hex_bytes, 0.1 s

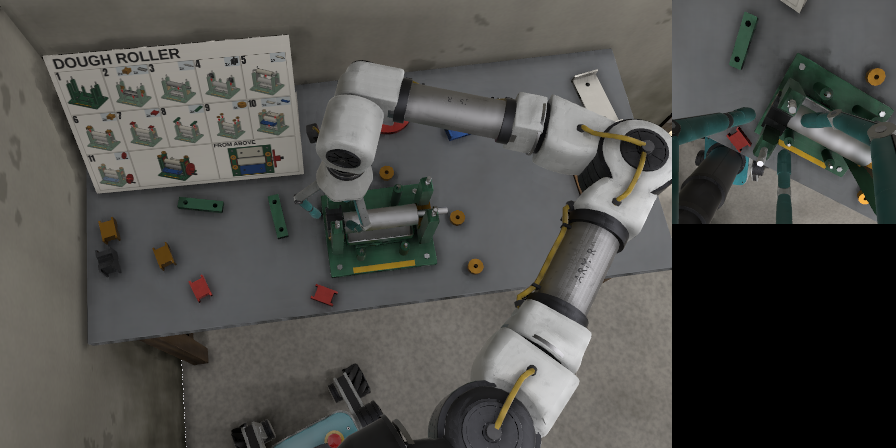R 5 1027 364, -4 100 -1, 99 4 12, 50, tips 0 -41 199, 23 14 199, -23 13 200. Base. Camera 1179, 0 95 31, 100 0 0

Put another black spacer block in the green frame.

7F97BE6C3800800800B6E800800800800800800800800800800800800
